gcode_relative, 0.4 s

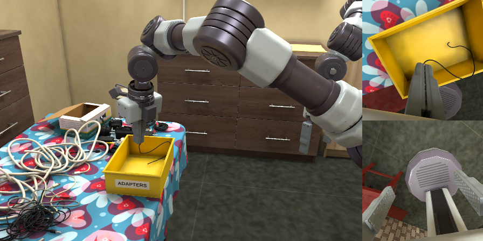R 307 30 822, 0 0 -100, 0 -100 0, 104. L 545 483 854, 14 3 -99, 18 -98 0, 0. Camera -164 846 1267, 75 -53 -40, -58 -82 0

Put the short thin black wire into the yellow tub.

T2 G91 G1 X-0.8 Y25.0 Z-20.1 A-0.4 B1.6 C1.2 S0.5
